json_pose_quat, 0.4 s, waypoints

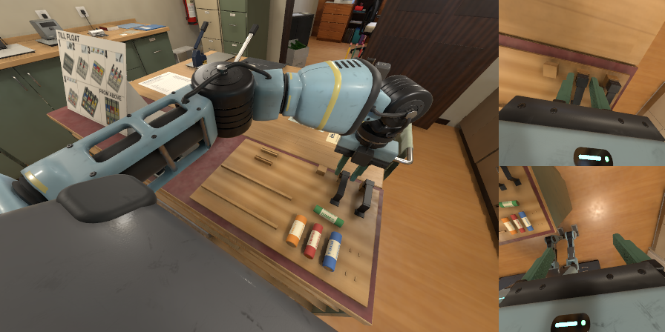R 322 -288 257, 0 0 -100, 0 -100 0, 110. L 575 -36 43, 0 0 -100, 0 -100 0, 30. Base. Head 32 49. Camera 190 41 401, 56 35 -75, 52 -85 0
{"right": {"position": [0.322, -0.288, 0.257], "rotation": [0.000, 1.000, 0.000, 0.000], "gripper": 0.110}, "left": {"position": [0.575, -0.036, 0.043], "rotation": [0.001, -1.000, -0.002, 0.000], "gripper": 0.030}, "base": [0.000, 0.000, 0.000], "head": [0.551, 0.850]}

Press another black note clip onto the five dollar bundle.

{"left": {"position": [0.575, -0.036, 0.041], "rotation": [-0.001, -1.000, -0.003, 0.001], "gripper": 0.033}, "head": [0.549, 0.850]}
